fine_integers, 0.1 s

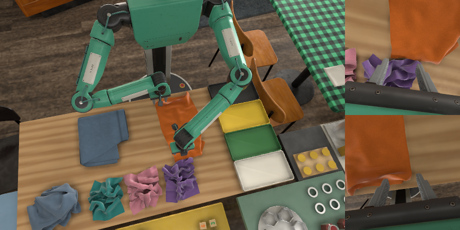R 343 -87 103, 0 0 -100, 1 -100 0, 56. L 656 -47 102, 0 0 -100, 0 100 0, 56. Base. Camera 953 -209 1293, -39 13 -91, 25 97 3
34334,-8713,10311,31394,81,-43,5596,65629,-4706,10249,78,31396,58,5645,0,0,0

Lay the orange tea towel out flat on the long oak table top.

34254,-8105,7646,31396,84,-46,5596,65812,-4495,7704,78,31399,61,5645,1,3,5
